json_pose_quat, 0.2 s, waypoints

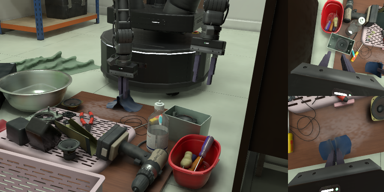R 429 22 70, 0 0 -100, 1 -100 0, 7. L 518 378 234, 21 -2 -98, -7 -100 0, 40. Camera 1575 595 615, -85 -35 -39, -40 92 3
{"right": {"position": [0.429, 0.022, 0.070], "rotation": [0.002, -1.000, -0.007, -0.002], "gripper": 0.007}, "left": {"position": [0.518, 0.378, 0.234], "rotation": [0.005, 0.994, -0.037, 0.104], "gripper": 0.040}}

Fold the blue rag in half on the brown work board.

{"right": {"position": [0.434, 0.000, 0.094], "rotation": [0.003, -1.000, -0.007, 0.004], "gripper": 0.004}}
